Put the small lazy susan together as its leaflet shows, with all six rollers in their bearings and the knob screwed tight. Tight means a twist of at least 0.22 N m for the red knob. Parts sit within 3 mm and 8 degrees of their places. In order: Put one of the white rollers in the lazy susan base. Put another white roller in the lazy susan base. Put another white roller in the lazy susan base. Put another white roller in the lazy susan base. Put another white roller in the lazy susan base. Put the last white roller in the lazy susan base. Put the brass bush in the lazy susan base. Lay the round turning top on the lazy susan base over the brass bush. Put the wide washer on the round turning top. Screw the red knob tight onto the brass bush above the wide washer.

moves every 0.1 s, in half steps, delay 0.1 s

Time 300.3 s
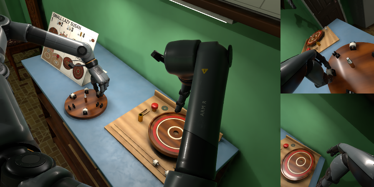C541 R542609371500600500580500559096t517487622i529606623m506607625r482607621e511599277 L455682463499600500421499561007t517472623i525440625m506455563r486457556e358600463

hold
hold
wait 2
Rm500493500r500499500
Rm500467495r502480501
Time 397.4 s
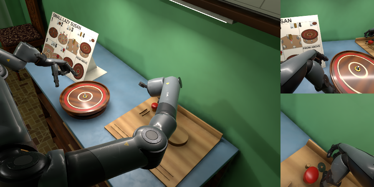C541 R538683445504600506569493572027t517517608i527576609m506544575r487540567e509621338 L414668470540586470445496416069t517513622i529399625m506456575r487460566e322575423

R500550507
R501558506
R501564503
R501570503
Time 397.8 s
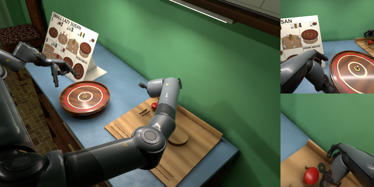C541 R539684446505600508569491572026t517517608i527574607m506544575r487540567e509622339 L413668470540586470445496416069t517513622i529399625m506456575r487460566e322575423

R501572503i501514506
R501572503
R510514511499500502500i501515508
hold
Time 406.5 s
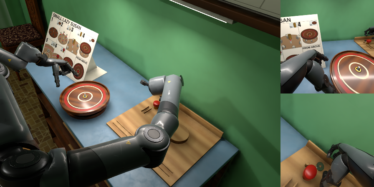C541 R540681447505599509569490572027t517516608i527576609m506544575r487540567e510620338 L414668471540586469446495416069t517513622i529399625m506456575r487460566e322575423

hold
L500500500
hold
hold
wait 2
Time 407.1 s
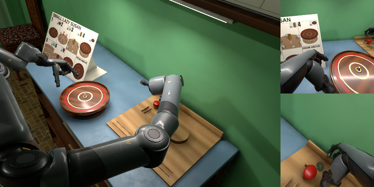C541 R540681447505599509569490572027t517516608i527576609m506544575r487540567e510620338 L414669471540586469446496416069t517513622i529399625m506456575r487460566e322575423

hold
hold
R499500502 L498500499
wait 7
R501500498 L502500501
hold
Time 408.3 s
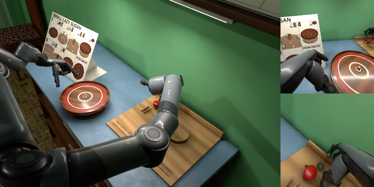C541 R540681447505599509569490572027t517516608i527576609m506544575r487540567e510620338 L414669471540586469446496416069t517513622i529399625m506456575r487460566e322575423

L500500500
hold
hold
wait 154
R502512504494500501500
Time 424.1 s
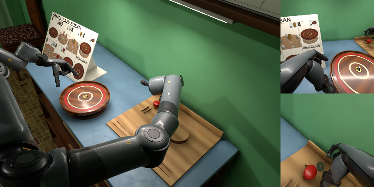C541 R540681447505599509569490572027t517516608i527576609m506544575r487540567e510620338 L414669471540586469446495416069t517513622i529399625m506456575r487460566e322575423

R505524510491500504500
R503524514491500504500
R503516511493500503500
R501516506 L500500500
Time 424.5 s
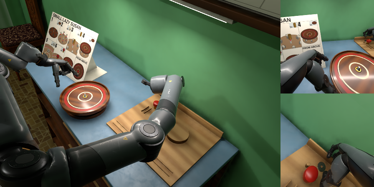C541 R541684449503600503569495572025t517516608i526573608m506544575r487540567e506621343 L414668471540586470445496416069t517513622i529399625m506456575r487460566e322575423

Ri500504502
hold
Ri500506502
hold
Ri501507503 L502502504
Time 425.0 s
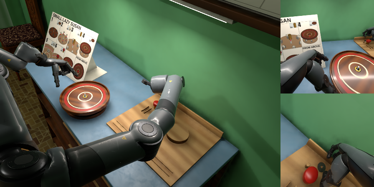C541 R541684449503600504569495572025t517516608i526573607m506544575r487540567e506621344 L414668471540586470445496416069t517513622i529399625m506456575r487460566e322575423

Ri501508503
hold
Ri501509504
Ri501510504
hold
Ri501510504
R501516503496498502500i501510504
Ri501511504
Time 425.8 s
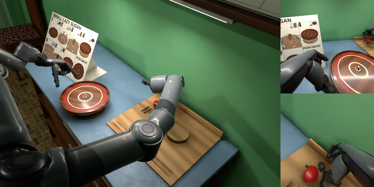C541 R541683449503600504569495572026t517516608i526574609m506544575r487540567e506621343 L414668471540586470446496416069t517513622i529399625m506456575r487460566e322575423

hold
hold
Ri501510502
hold
hold
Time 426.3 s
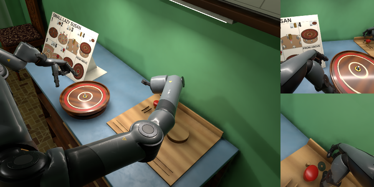C541 R541683449503600504569494572027t517516608i527576610m506544575r487540567e506621343 L414668471540586470446496416069t517513622i529399625m506456575r487460566e322575423

hold
hold
hold
Ri501507502
hold
Ri501507501
hold
hold
Ri501506502
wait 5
Ri500505503
hold
hold
hold
R501516503
hold
hold
hold
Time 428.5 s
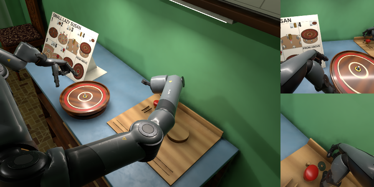C541 R541683449503600504569495572027t517516608i527576609m506544575r487540567e506621343 L414668471540586470446496416069t517513622i529399625m506456575r487460566e322575423

hold
Ri500505502
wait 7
R501522506
R502528508
R501536506
R501544506
R500550504
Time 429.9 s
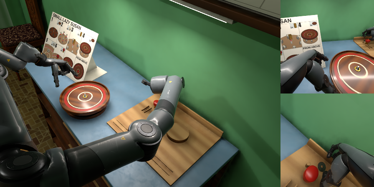C541 R541684450504600506569493572026t517516608i526574608m506544575r487540567e506621344 L414668470540586470445496416069t517513622i529399625m506456575r487460566e322575423

R501556503i501509504
R499560502i501510505
R499562502i501511506
Ri501511507
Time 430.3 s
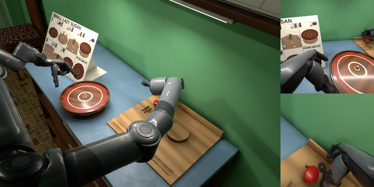C541 R541684450505600508569491572025t517516608i526573605m506544575r487540567e505622344 L413668470540586470445496416069t517513622i529399625m506456575r487460566e322575423

Ri501512508
hold
Ri501513509
hold
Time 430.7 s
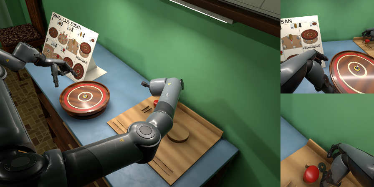C541 R541685450505599509569489572026t517516608i526573606m506544575r487540567e506622344 L413668470540586470445496416069t517513622i529399625m506456575r487460566e322575423

hold
hold
hold
Ri501514507
hold
hold
hold
Ri501515507
hold
hold
hold
Ri501516507
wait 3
Ri501516506
hold
hold
Ri501516506
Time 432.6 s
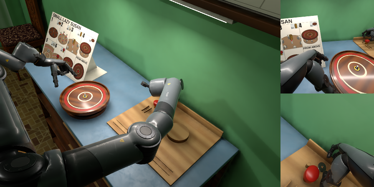C541 R541684450506599510569489571026t517516608i527574608m506544575r487540567e506622343 L413667470540586470445496416069t517513622i529399625m506456575r487460566e322575423

hold
hold
Ri501516506
hold
hold
hold
hold
hold
hold
hold
hold
hold
hold
hold
hold
hold
hold
hold
hold
Ri501517506
hold
hold
hold
hold
hold
hold
Ri501516506
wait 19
R501550506
R501538506
R503528507i501515506
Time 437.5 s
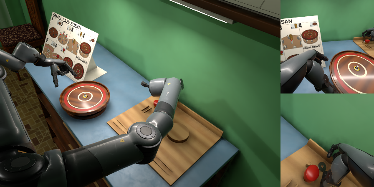C541 R541684449505599509569490572027t517516608i527575608m506544575r487540567e506622343 L413668470540586470445496416069t517513622i529399625m506456575r487460566e322575423

R503522507
R503522502i501511504
R503522499i501509503 L507504504
R504524498i501507502
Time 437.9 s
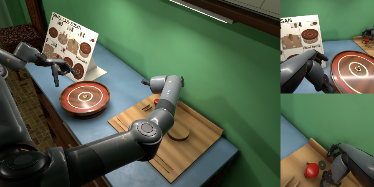C541 R541684450504600506569493572029t517516608i527581612m506544575r487540567e506621344 L413668471540586470446496416069t517513622i529399625m506456575r487460566e322575423

Ri500506501
Ri500504501
Ri500503501
Ri500502500
Ri500501500
Ri500499500
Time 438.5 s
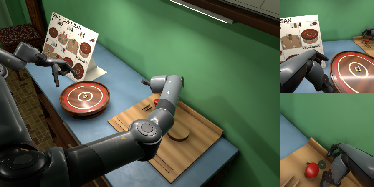C541 R541684450504600506568493573030t517516608i527581611m506544575r487540567e506621344 L414668471540586470446496416069t517513622i529399625m506456575r487460566e322575423

hold
R504522498i500499501
R504522498i500498501
hold
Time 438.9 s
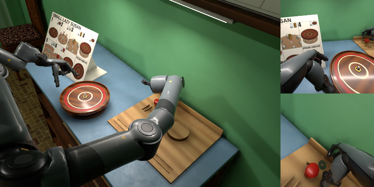C541 R541684450504600505568494573029t517516608i527579610m506544575r487540567e506621344 L414668471540586470446496416069t517513622i529399625m506456575r487460566e322575423

Ri500498501
hold
Ri500498501
hold
Ri500499500
R502520497i500499500
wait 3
L501502503
hold
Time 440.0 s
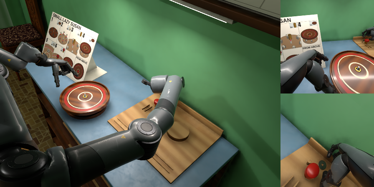C541 R541684450503600505569494573027t517516608i527576609m506544575r487540567e505621345 L414668471540586470446496416069t517513622i529399625m506456575r487460566e322575423

hold
hold
hold
hold
Ri500500502
hold
hold
R502520497
hold
Ri500500501
hold
hold
hold
hold
hold
hold
Ri500500501
Ri500501500
Ri500501500
Ri500500501
Ri500500501
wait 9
Ri500500502
hold
hold
hold
hold
hold
hold
hold
hold
Ri500500501
hold
hold
hold
hold
Ri500501500
hold
hold
hold
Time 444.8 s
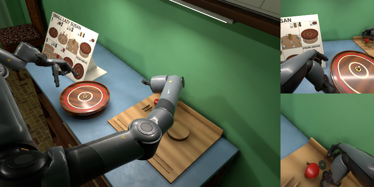C541 R541684450503600505569494573027t517516608i527576609m506544575r487540567e505621345 L414668471540586470446496416069t517513622i529399625m506456575r487460566e322575423

hold
hold
Ri500500502
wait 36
R504496498
R504472498
R502454501
R498450499i500500499
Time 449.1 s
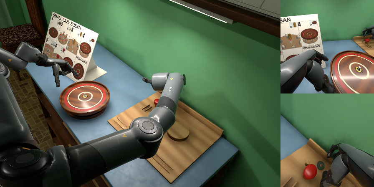C541 R542681450502600503569496573027t517516608i527576610m506544575r487540567e506620344 L414669472540586469446495416069t517513622i529399625m506456575r487460566e322575423

R498466499
hold
hold
hold
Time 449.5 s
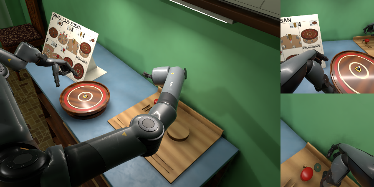C541 R541675450502600502569497572027t517516608i527576609m506544575r487540567e507617344 L414668471540586469446496416069t517513622i529399625m506456575r487460566e322575423

R500500500
hold
hold
hold
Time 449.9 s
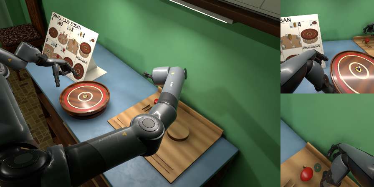C541 R541675450502600502569497572027t517516608i527576609m506544575r487540567e507617344 L414668471540586469446496416069t517513622i529399625m506456575r487460566e322575423

hold
hold
hold
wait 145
R490504486497500501500t500498500i500502500
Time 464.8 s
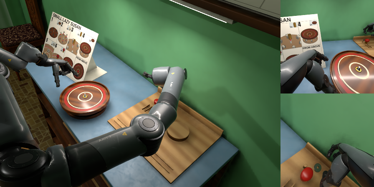C541 R541675450502600502569497573027t517516608i527576609m506544575r487540567e507617344 L414669471540586469446495416069t517513622i529399625m506456575r487460566e322575423

R480510476495500504500t500492507i501507507
R480518471494500506500t500493507i500505507
R483526475493500507500i500505506
R490532486494500506500t500498502
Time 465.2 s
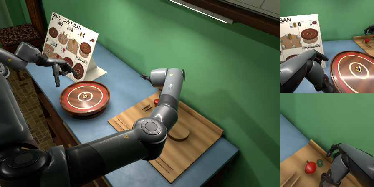C541 R538677446500600500569500573036t517510613i527582615m506544575r487540567e508617341 L414669471540586469446496416069t517513622i529399625m506456575r487460566e322575423

R495532497495500504500
R497520501
R498506499499502502500t500500501
R498500499
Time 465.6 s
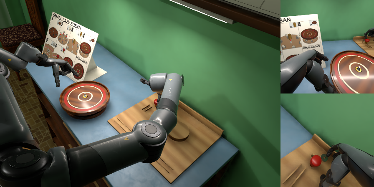C541 R536683444497600496569505572039t517508615i527584617m506544575r487540567e508619341 L414669471540586469446495416069t517513622i529399625m506456575r487460566e322575423

R501500498
hold
hold
hold
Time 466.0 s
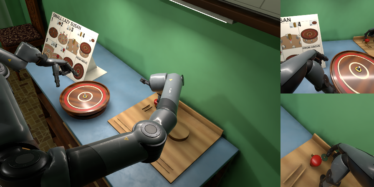C541 R536683444496600496569505572039t517509616i527584617m506544575r487540567e508619341 L414669471540586469446495416069t517513622i529399625m506456575r487460566e322575423

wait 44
R493502496t500497504i500504505
R491504492t500494507i500507508
R494508491
R498510496
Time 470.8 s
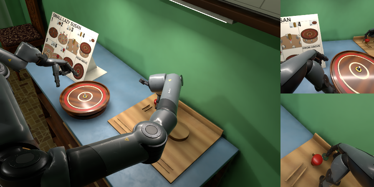C541 R535684443496600496569505572045t517505620i527589622m506544575r487540567e508619340 L414669471540586469446495416069t517513622i529399625m506456575r487460566e322575423

hold
hold
Rt500499501
hold
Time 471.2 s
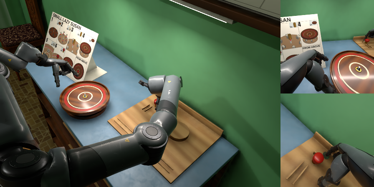C541 R535685443496600496569505572048t517503623i528591625m506544575r487540567e509620340 L414669471540586469446495416069t517513622i529399625m506456575r487460566e322575423

Rt500499500
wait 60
R501502498
hold
R500504500
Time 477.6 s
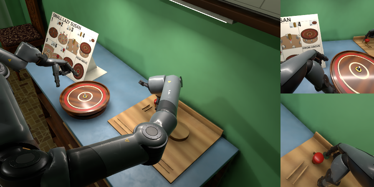C541 R535685443496600496569505572049t517501623i528591625m506544575r487540567e509620340 L414669471540586469446495416069t517513622i529399625m506456575r487460566e322575423

R499504497
R497502493
R497504486
R494502480
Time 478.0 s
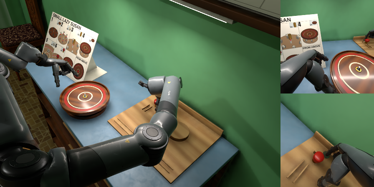C541 R535686442497600496569505572050t517501623i528592625m506544575r487540567e509620339 L414669471540586469446495416069t517513622i529399625m506456575r487460566e322575423

R491502473
R490502470
R491502469i500498500
R491502469
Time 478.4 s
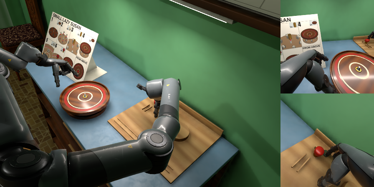C541 R533686437497600497569505572050t517501623i528592625m506544575r487540567e511619334 L414669471540586469446496416069t517513622i529399625m506456575r487460566e322575423

R492502471
R493502477i500498500
R494502482
R496502488
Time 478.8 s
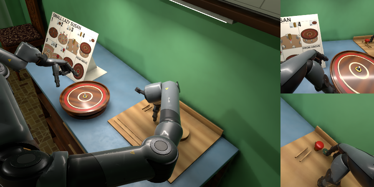C541 R531686431497600497569504572050t517501623i528592625m506544575r487540567e514619327 L414669471540586469446496416069t517513622i529399625m506456575r487460566e322575423

hold
Ri500501500
R499498502
hold
hold
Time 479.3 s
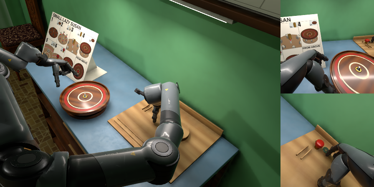C541 R531686430496600496569505572049t517502623i528591625m506544575r487540567e514618326 L414669471540586469446495416069t517513622i529399625m506456575r487460566e322575423

hold
hold
hold
hold
hold
hold
hold
R501500498
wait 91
R504486509501496498500t500504496i499495494
R509476520504490498500t500510489i499489486
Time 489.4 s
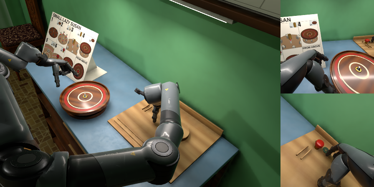C541 R531686430496600496569505572049t517502623i528591625m506544575r487540567e514618326 L414669471540586469446495416069t517513622i529399625m506456575r487460566e322575423

R517480534504486498500t500513485i499488485
R524496541505484496500t500510488i499491490
R526502545506482494500t500502500i500499500r500500499
R525504544506484494500t500499498i500500499r500500499
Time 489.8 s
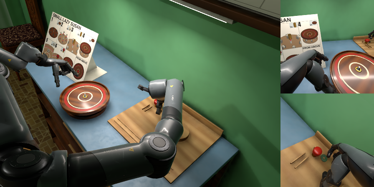C541 R535683438499600499561501579027t517516609i527576609m506544575r487540567e513619330 L414669471540586469446496416069t517513622i529399625m506456575r487460566e322575423

R520510536507486497500t500499500i500498499r500500499
R515516526507488497500t501504498i500494497m500500499r500500499
R507514511t500501499i500499500m500500501r500500501
R502506504501498498500i500499500m500500501r500500501
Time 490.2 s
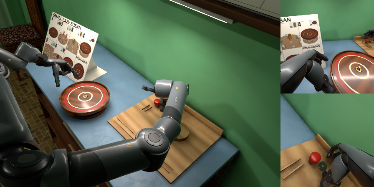C541 R539685445502600503553497585025t517516609i526573608m506544574r487540566e510622336 L414669471540586469446496416069t517513622i529399625m506456575r487460566e322575423

Rt500503498i500497499m500500498r500500499
Rt500500499i500501500m500500499r500500501
Rt500501499r500500501
Rm500500501r500500501
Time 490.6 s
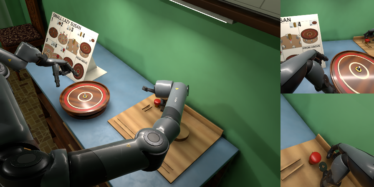C541 R539685445502600503552497585024t517518607i526573608m506544574r487540566e509623337 L414669471540586469446496416069t517513622i529399625m506456575r487460566e322575423

Rm500500501
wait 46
R500504500
R500510500
R500520500
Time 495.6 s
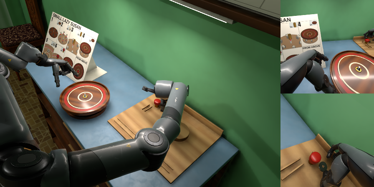C541 R539686445502600503552496585025t517518607i527575609m506544575r487540567e509623337 L414669471540586469446496416069t517513622i529399625m506456575r487460566e322575423

R500524500
R497520501
R497512501
R500506500
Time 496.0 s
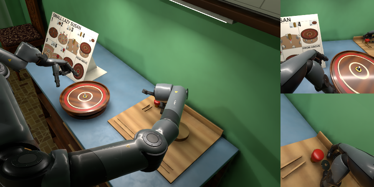C541 R539690445502600503552497585025t517518607i527575609m506544575r487540567e508625338 L414669471540586469446495416069t517513622i529399625m506456575r487460566e322575423

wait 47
R500502500
hold
hold
Rt500500501
R500502500
Rt500499501
hold
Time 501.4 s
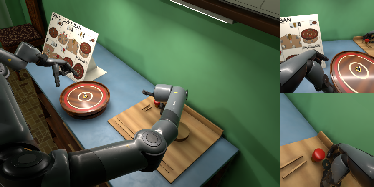C541 R539691445502600503552497585025t517518607i527575609m506544575r487540567e508625338 L414669471540586469446496416069t517513622i529399625m506456575r487460566e322575423

hold
hold
hold
hold
Rt501499501
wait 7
R498504499
hold
Rt500498500
hold
hold
R500504500
R501506498t500499501
hold
hold
hold
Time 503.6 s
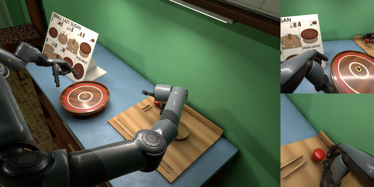C541 R539691445502600503552497585025t517518608i527575609m506544575r487540567e508625338 L414668471540586469446496416069t517513622i529399625m506456575r487460566e322575423

hold
hold
hold
hold
hold
Rt500499502
hold
hold
hold
hold
hold
hold
hold
Rt500498501
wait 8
Rt500498500
hold
hold
hold
hold
Rt499499501
hold
hold
hold
R501506498
hold
hold
hold
Rt500499502
hold
R501506498
hold
hold
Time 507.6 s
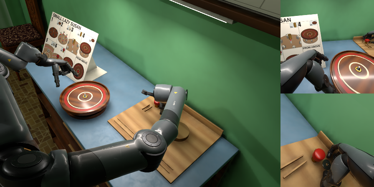C541 R539691445502600503552497585025t517518608i527575609m506544575r487540567e508625338 L414668471540586469446496416069t517513622i529399625m506456575r487460566e322575423

hold
Rt500498501
hold
Rt500504500i499495500
hold
Rt500505500i499495500
Ri499495500
Ri499495500 L502500501
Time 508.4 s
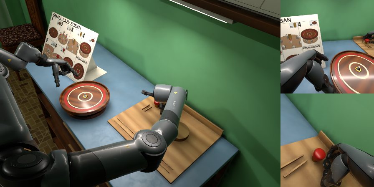C541 R539691445502600503552497585019t517521607i526569609m506544575r487540567e508625338 L414668471540586469445496416069t517513622i529399625m506456575r487460566e322575423

Rt500503500i499495500
Rt500503500i499495500
Rt500501500i500498499
Rt501503499i500496498m500500498r500500498
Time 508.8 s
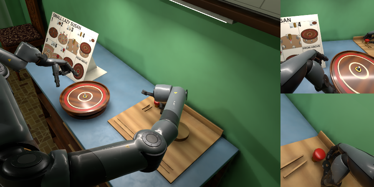C541 R539691445502600503552497585016t517522608i526566610m506544575r487540567e508625338 L414668471540586469446496416069t517513622i529399625m506456575r487460566e322575423

Rt501505498i500494496m500500497r500500497
R502504501m500500497r500500497
R502502501m500500497r500500497
R502496501m500500497r500500497
R503488499m500500497r500500497
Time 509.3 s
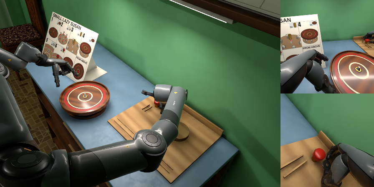C541 R539691445502600503552497585015t517524608i526567609m506544571r487540564e508625338 L414668471540586469446496416069t517513622i529399625m506456575r487460566e322575423

R501474498
R498454499m500500497r500500497
R494434501
R487418501
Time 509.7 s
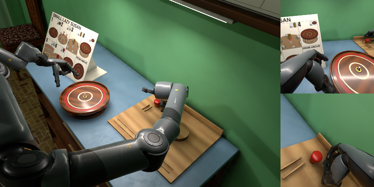C541 R539684445502600503552496585015t517524608i526567609m506544567r487540560e510621336 L414668471540586469446495416069t517513622i529399625m506456575r487460566e322575423

R466416502m500500497r500501498
R435430502500502500500
R409456502
R394480504m500501499r500501499
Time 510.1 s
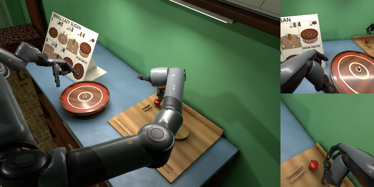C541 R531669445502600503553496585015t517524608i526567609m506544565r487541557e512614334 L414668471540586469446495416069t517513622i529399625m506456575r487460566e322575423

R389496504
R391502505e492494521
R393502506499502502500e490498524
R393502506e485496531
